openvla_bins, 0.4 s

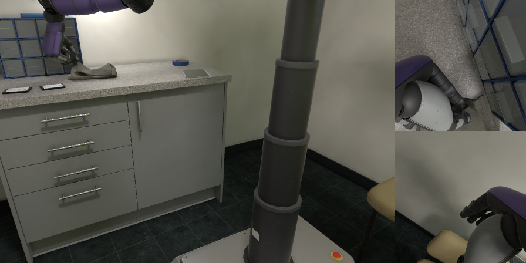R 845 -572 1108, 0 92 39, 89 -18 43, 168, tips 26 -19 216, 37 182 218, 7 183 219, -22 184 213, -49 181 180. L -669 -384 1512, 35 40 85, 63 -77 10, 0, tips 25 -71 217, 30 -95 221, 12 -79 110, -18 -75 98, -39 -73 89. Camera 1231, 0 -92 -39

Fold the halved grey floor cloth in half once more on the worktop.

128 128 128 128 128 128 255 128 128 128 128 128 128 128 128 128 128 128 128 128 128 128 127 110 130 137 127 116 1 128 128 128 128 128 128 128 128 128 128 128 128 128 128 128
